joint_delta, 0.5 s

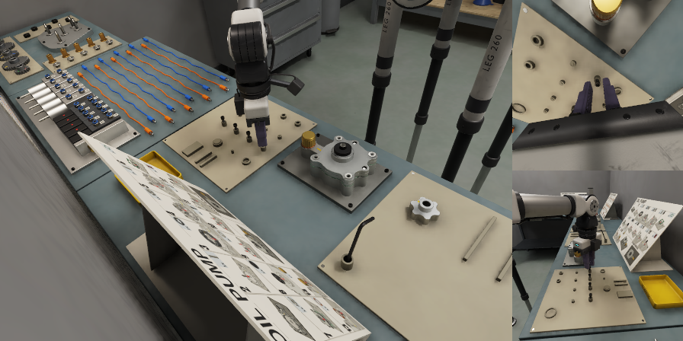R joints 61 95 -94 120 -88 84 -92, 663 -8 41, 0 0 -100, 50 87 0, 21. Torso joints 575. Base. Camera 923 521 527, -28 -65 -71, -85 51 -13

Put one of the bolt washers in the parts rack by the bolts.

R428535549532552522605500
